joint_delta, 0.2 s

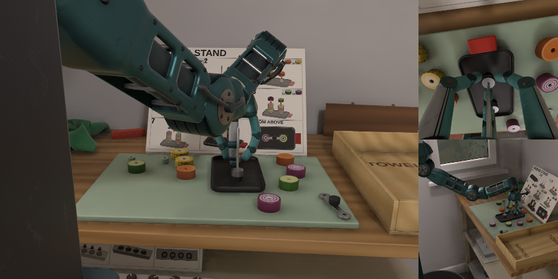R joints 28 52 59 39 -99 111, 608 -203 45, 0 -1 -100, -62 -78 1, 30, tips 0 -23 153, 20 12 152, -20 12 152. Torso joints 604. Camera -232 -166 331, 96 3 -28, 3 -100 0

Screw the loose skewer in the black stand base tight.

R501565358516439315501t500501500i499500500m500500500
